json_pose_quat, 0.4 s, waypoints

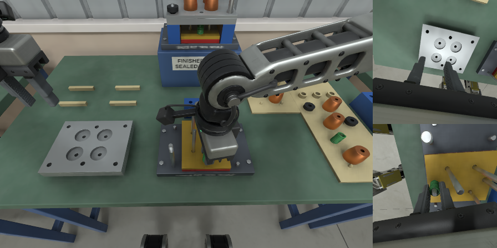R 301 -48 66, 0 0 -100, 98 19 0, 20. L 370 300 173, 0 0 -100, 0 -100 0, 39. Base. Head 0 52. Camera 115 0 418, 62 0 -79, 0 -100 0
{"right": {"position": [0.301, -0.048, 0.066], "rotation": [0.001, -0.638, -0.770, -0.001], "gripper": 0.020}, "left": {"position": [0.370, 0.300, 0.173], "rotation": [0.001, -1.000, 0.001, -0.001], "gripper": 0.039}, "base": [0.000, 0.000, 0.000], "head": [0.001, 0.907]}

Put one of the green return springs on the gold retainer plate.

{"right": {"position": [0.302, -0.048, 0.060], "rotation": [0.000, -0.638, -0.770, -0.002], "gripper": 0.000}, "head": [0.000, 0.906]}
